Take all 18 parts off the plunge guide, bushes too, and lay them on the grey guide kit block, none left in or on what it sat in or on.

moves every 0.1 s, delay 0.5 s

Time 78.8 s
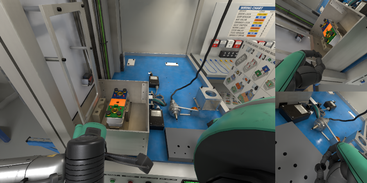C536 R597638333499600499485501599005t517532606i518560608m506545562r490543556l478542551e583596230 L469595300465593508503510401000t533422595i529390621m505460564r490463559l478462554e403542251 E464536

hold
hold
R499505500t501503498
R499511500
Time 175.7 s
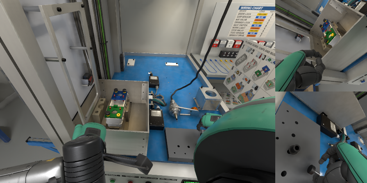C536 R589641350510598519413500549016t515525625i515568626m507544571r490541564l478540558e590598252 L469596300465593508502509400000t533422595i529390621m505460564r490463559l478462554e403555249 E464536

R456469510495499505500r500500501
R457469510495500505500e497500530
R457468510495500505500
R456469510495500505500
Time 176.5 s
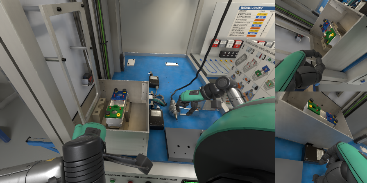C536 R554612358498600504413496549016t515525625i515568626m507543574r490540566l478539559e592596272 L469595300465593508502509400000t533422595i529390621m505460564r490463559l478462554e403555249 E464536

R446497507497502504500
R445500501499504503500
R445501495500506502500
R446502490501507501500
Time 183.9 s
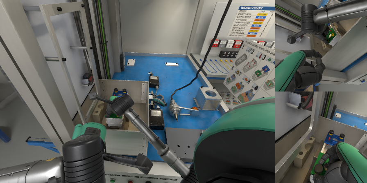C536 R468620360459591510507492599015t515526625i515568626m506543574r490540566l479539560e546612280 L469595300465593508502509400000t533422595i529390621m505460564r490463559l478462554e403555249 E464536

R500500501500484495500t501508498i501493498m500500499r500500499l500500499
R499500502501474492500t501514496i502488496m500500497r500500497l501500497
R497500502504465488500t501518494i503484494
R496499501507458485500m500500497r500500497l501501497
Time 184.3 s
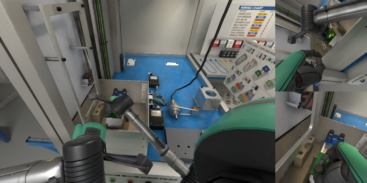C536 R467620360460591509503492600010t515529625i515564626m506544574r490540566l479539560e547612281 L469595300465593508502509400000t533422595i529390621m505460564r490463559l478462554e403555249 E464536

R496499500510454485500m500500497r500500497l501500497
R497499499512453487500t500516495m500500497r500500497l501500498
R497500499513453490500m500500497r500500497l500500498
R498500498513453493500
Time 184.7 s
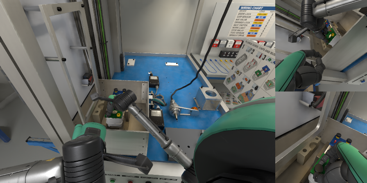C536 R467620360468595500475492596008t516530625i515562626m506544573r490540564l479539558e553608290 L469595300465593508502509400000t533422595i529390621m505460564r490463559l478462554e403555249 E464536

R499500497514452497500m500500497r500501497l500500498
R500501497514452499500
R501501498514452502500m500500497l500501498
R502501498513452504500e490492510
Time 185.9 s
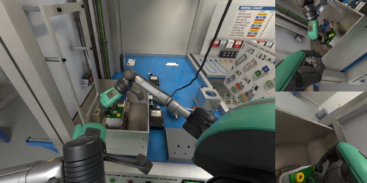C536 R467620360473596513435492424008t516531624i516563625m507545563r490541557l479540552e548585319 L469596300465593508502509400000t533422595i529390621m505460564r490463559l478462554e403555249 E464536

hold
R500499499500504500500t499512497i501488497
R499498499500509500500t500504499i501496499
R499498498501521501500t501500500i500501500
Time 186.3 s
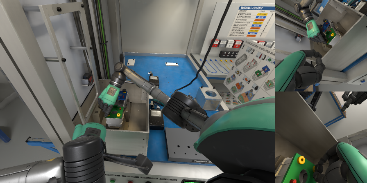C536 R467620360468595497484491402009t516530624i516562625m507545563r490543556l478542551e534576324 L469596300465593508502509400000t533422595i529390621m505460564r490463559l478462554e403555249 E464536

R500499498501533502500t500499500i500501500
R501499497501545502500t500499500i500502500
R500500497501553501500t500499500i500503500
R499499498498556499500t501498500
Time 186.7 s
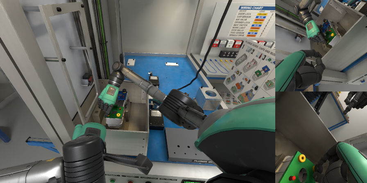C536 R467620360468595497482491402009t516530625i515562625m507545562r490543556l478542551e536577323 L469596300465593508502509400000t533422595i529390621m505460564r490463559l478462554e403555249 E464536

R498499499494556498500
R497499500489556498500t500499500m500499504r500498504l501498502
R497499502486556500500t499500500m500498507r500499503l500499503e500515485
R498499503484555503500i499501500m500498508r500498507l501498506
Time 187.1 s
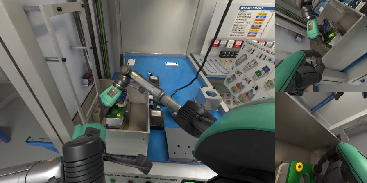C536 R467620360473594520426493433013t516527625i516565625m507545562r490543556l478542551e555589315 L469596300465593508502509400000t533422595i529390621m505460564r490463559l478462554e403555249 E464536

R500500503483554506500m500500503r500500504l500499504
R502500503483554511500t499500500m500500502r500500504e483523475
R503501502484553515500m500500502r500500502l500500502
R505502501486552519500r500500502
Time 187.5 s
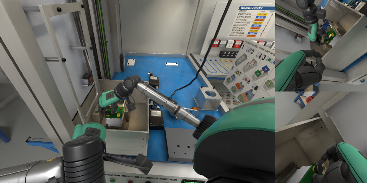C536 R467619360492598520400492500015t517526625i516567625m507544565r490542558l478541552e562594308 L469596300465593508502509400000t533422595i529390621m505460564r490463559l478462554e403555249 E464536

R505502500490550521500m500500502r500500502l501500502
R504503499494543517500m499500502
R502502498497532511500r500499501e484511475
R501501499499518505500m500501502
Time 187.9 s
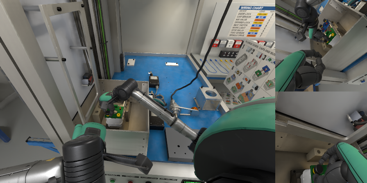C536 R467619360487599501433491574014t515526625i515568626m507543570r490541563l478540557e556603297 L469595300465593508502509400000t533422595i529390621m505460564r490463559l478462554e403555249 E464536

Rr500499501
Rm500501501
hold
hold
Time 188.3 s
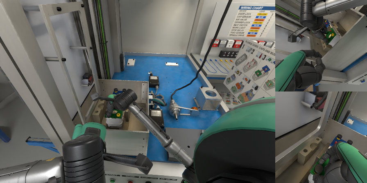C536 R467619360461592506497492600014t515526625i515568626m506543573r490541565l479540559e548611282 L469595300465593508502509400000t533422595i529390621m505460564r490463559l478462554e403555249 E464536

hold
hold
R499501499
hold
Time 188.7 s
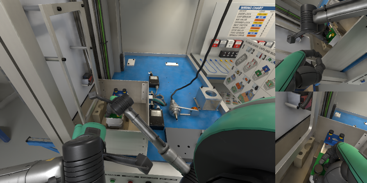C536 R468619360459591510507493599015t515526625i515568626m506543574r490540566l479540559e547612281 L469595300465593508502509400000t533422595i529390621m505460564r490463559l478462554e403555249 E464536

hold
hold
R501499500501500500500t500507500i500494500
R501498500501498500500
R501499501500496499500t500506500i501494500
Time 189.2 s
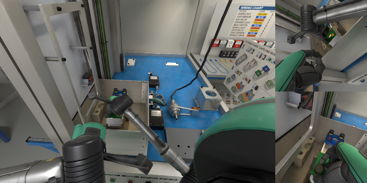C536 R467620360460591510507493599015t515526625i515568626m506543574r490540566l479540559e547612281 L469595300465593508502509400000t533422595i529390621m505460564r490463559l478462554e403555249 E464536

R500499501500493498500t500504499i501496499
R500499502501484495500t500510497i501490497m500500498r500500498l500500499
R499499502502475492500t501516494i502485495m500500497r500500497l500500497
R498499502504465488500t501518494i503484495m500500497
R497498502507458484500m500500497r500500497l501501498
R496498501510454485500m500500497r500500497l501501498
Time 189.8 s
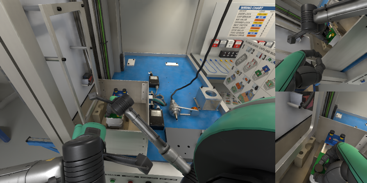C536 R468619360460591508503492600010t515529626i515564626m506544574r490540566l479540559e548611283 L469595300465593508502509400000t533422595i529390621m505460564r490463559l478462554e403555249 E464536

R497499500512453487500m500500497l501501498
R498499499513453490500t501517495m500500497r500500497l500500498
R498500498514453493500
R499500498514452496500m500500497r500501497l500500498
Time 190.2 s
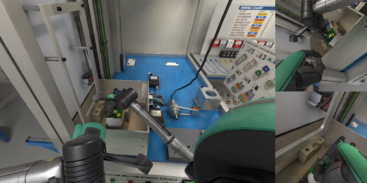C536 R467620360474596498460491591008t516531624i516563626m506544571r490540563l478540556e556605295 L469595300465593508502509400000t533422595i529390621m505460564r490463559l478462554e403555249 E464536

R500500498514452499500
R501501498514452501500m500500497r500501498l500501498
R502501498513452503500
R502501499509451504500
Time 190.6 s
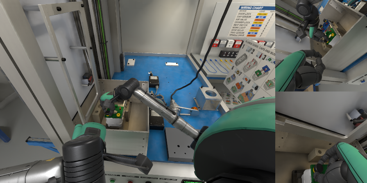C536 R467620360493600504410491542008t516530625i516563626m506544568r490540560l479541554e561595307 L469595300465593508502509400000t533422595i529390621m505460564r490463559l478462554e403555249 E464536

R501501501504450503500m500501499r500501499
R501501501502450502500
R500501501501451502500
R500501501501459501500r500501499
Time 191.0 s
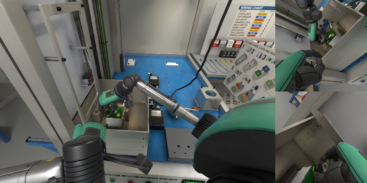C536 R467620360486597519405492470008t516531625i516563626m506544564r490541557l478541552e560589313 L469595300465593508502509400000t533422595i529390621m505460564r490463559l478462554e403555249 E464536

R500500501501469500500
R500500500500483499500
R500500499500494499500
hold
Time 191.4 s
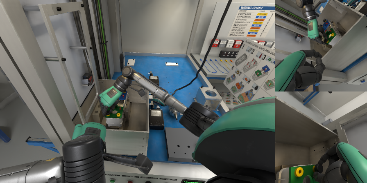C536 R467620360469595506458492409008t516531625i516563626m506545563r490542556l478542551e544581321 L469595300465593508502509400000t533422595i529390621m505460564r490463559l478462554e403555249 E464536

hold
R500499499500504500500t501509498i501492498
R499498498500510501500t501500500i500499500
R500498497501521502500t500499500i500501500
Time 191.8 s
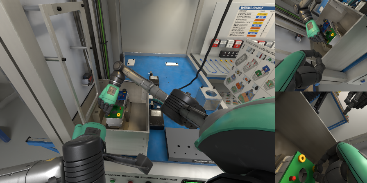C536 R467620360468595496486492401008t516531625i516563626m506545563r490542556l478542551e535575324 L469595300465593508502509400000t533422595i529390621m505460564r490463559l478462554e403555249 E464536

R500499497502533502500t500499500i500502500
R501500497502545503500t500499500i500503500
R501500497501553503500t501499500i500503500
R499498498498555501500t501498499i500503500
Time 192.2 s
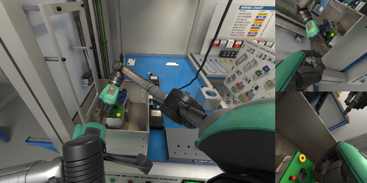C537 R467619360468595498482492402009t516530625i517563626m506545563r490543556l478542551e537577323 L469595300465593508502509400000t533422595i529390621m505460564r490463559l478462554e403555249 E464536

R497498499495555499500i499502500m500499504r500498502l500499502
R496499500490555498500t499499500m500500506r500498506l500499503e511513484
R497499502486555500500t499500500m500500506l501497504e497516484
R498499503483555503500m500500503l501499505
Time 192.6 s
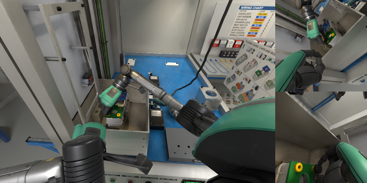C537 R467620359470594518434494425013t515527625i517565626m506545563r490543556l478542551e558588315 L469595300465593508502509400000t533422595i529390621m505460564r490463559l478462554e403555249 E464536

R500499504483555507500m500500502r500500502
R502500504483554511500m500500502r500500502l500500503
R503500503483553516500m500500502r500500502
R504501501485552520500m500500502r500500502l500500502
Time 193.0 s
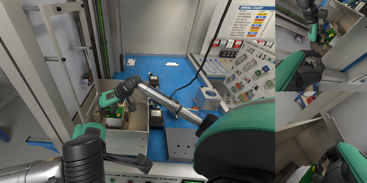C536 R467619359492597524400492498016t516525625i516568626m506544568r490540560l478540554e563593308 L469595300465593508502509400000t533422595i529390621m505460564r490463559l478462554e403555249 E464536

R505502500488550522500m500500502r500500502
R504502499493543518500r500500502
R503502498498533512500m500500502
R501501499500519506500
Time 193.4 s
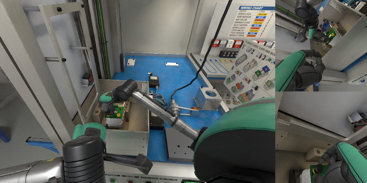C536 R467619360489599503432490573015t515526624i516568626m507544571r490540563l479539558e557602298 L469596300465593508502509400000t533422595i529390621m505460564r490463559l478462554e403555249 E464536

R500501500500507502500
R500500500500502500500
hold
hold
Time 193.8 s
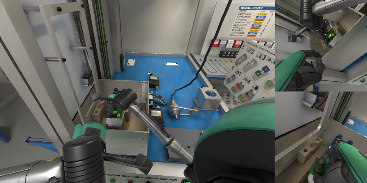C536 R468619360462592506495492600015t515526624i516568626m507544573r490540566l478539560e549611283 L469596300465593508502509400000t533422595i529390621m505460564r490463559l478462554e403555249 E464536

R500500500500499500500t500502500i500497500
R499501500500498499500t500505500i500494500
R500501501500496498500i500494500
R500500501500492498500t500505500i500493500
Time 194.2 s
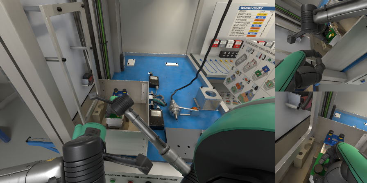C536 R468619360459591511507492599015t515526624i516568626m507544574r490540566l478539560e547612281 L469596300465593508502509400000t533422595i529390621m505460564r490463559l478462554e403555249 E464536

R499499501500484495500t500503499i500495498
R498499502501475492500t500510497i501490496m500499498r500500498l500500498
R498500502504465488500t501515495i503484494m500500497r500500497l501500497
R497499501507457485500t501516495
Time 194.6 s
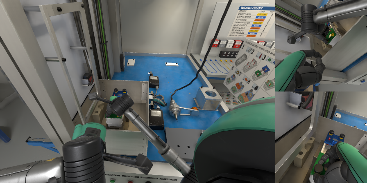C536 R468620360460591509502492600011t515528625i516564626m507544574r490540566l479539560e548611282 L469596300465593508502509400000t533422595i529390621m505460564r490463559l478462554e403555249 E464536

R497498500510454485500t500516495m500500497r500500497l501501497
R497499499512454487500i502484495m500500497r500500497
R497499498513453490500m500500497l500500498
R498499498514452493500m500500497r500500497l500500498e506482520
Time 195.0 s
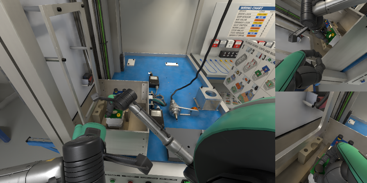C536 R467620360471596499467491594008t516530624i515562625m507544572r490540564l479539558e554607291 L469596300465593508502509400000t533422595i529390621m505460564r490463559l478462554e403555249 E464536

R500500498514452497500
R500500498514452499500m500500497r500501497l500501498
R501501498514452502500
R502501499513452504500t499515496m500500497l500501498
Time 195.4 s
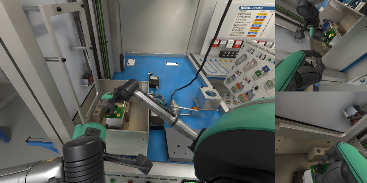C536 R467620360492600502413492549008t516530624i515562625m507544569r490540561l479540555e560597305 L469596300465593508502509400000t533422595i529390621m505460564r490463559l478462554e403555249 E464536

R502501500509451504500m500500497r499501499
R501501501504451503500
R500501502502450502500
R500501502501451501500m500501500r500501499
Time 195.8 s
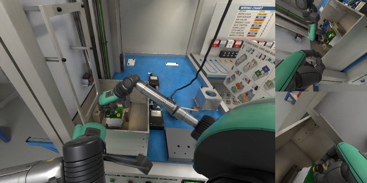C536 R467620360488598517403492478008t516530624i515562625m507544566r491541558l479541553e561591311 L469596300465593508502509400000t533422595i529390621m505460564r490463559l478462554e403555249 E464536

R500501501501459501500
R499500501500469501500
R499500500500483500500
R499500499500494499500
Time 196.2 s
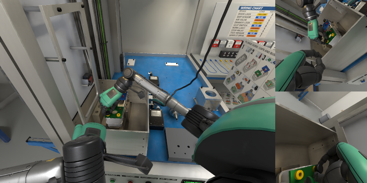C536 R467620360471595510443492418008t516531624i515563626m507544563r490542557l478541552e549584319 L469596300465593508502509400000t533422595i529390621m505460564r490463559l478462554e403555249 E464536

Rt498514495i503483494
hold
Rt498511497i502488496
R499499499500504500500t500504499i501496499
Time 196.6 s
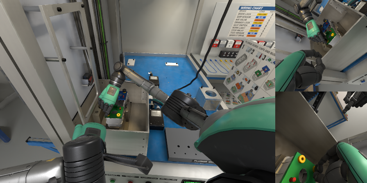C536 R467620360468595496486491401008t516530624i515563626m507545563r490542556l478541551e535576324 L469596300465593508502509400000t533422595i529390621m505460564r490463559l478462554e403555249 E464536

R500498499500510501500t501500500i500501500
R500498498501521502500t500499500i499502500
R500499498501532503500t500499500i499502500
R501500497502544503500t500499500i499503500
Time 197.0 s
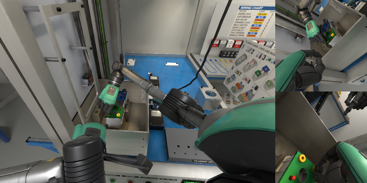C536 R467620360469595496487492401009t516530624i515562625m507545563r490542556l478541551e534575324 L469596300465593508502509400000t533422595i529390621m505460564r490463559l478462554e403555249 E464536

R500500496501553502500t501498500i500503500
R499499497498557500500t500498500i500503500m500500501r500500501l500500501
R498498499494557498500t500499500m500498503r500500503e527515479
R497499500490556498500t499500500m500500506r500499503l501497503
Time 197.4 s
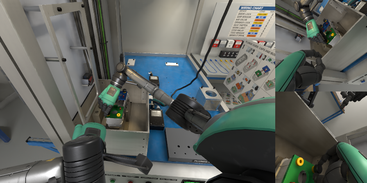C536 R467620360467594507458492409013t516527624i515564625m507545563r490542556l478541551e545582320 L469596300465593508502509400000t533422595i529390621m505460564r490463559l478462554e403555249 E464536

R496500501486555500500m499500506r500497504l501498505
R498499503483555504500r500498506l500499503e489518483
R500499504482555507500i500499500l500500502
R502500503482554511500m500500502l500500502
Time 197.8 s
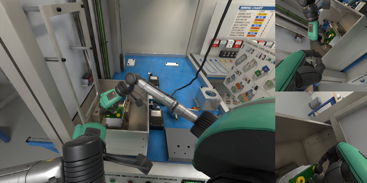C536 R467619360484595526405493469016t516526624i515568626m507545564r490542557l478541552e562591311 L469595300465593508502509400000t533422595i529390621m505460564r490463559l478462554e402555249 E464536

R503501502483553515500m500500502r500500502l501499502
R504502501485552520500m500500502l500500502
R505502500489550522500m500500502l500500502
R505502498494542517500m500500502
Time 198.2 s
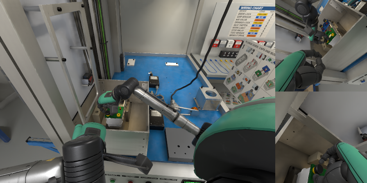C536 R467619360495599509414491550016t515526624i515568626m506544570r490540564l478539556e559598303 L469596300465593508502509400000t533422595i529390621m505460564r490463559l478462554e403555249 E464536

R503502498498532511500e484512473
R501501499499518506500m500500502
hold
hold
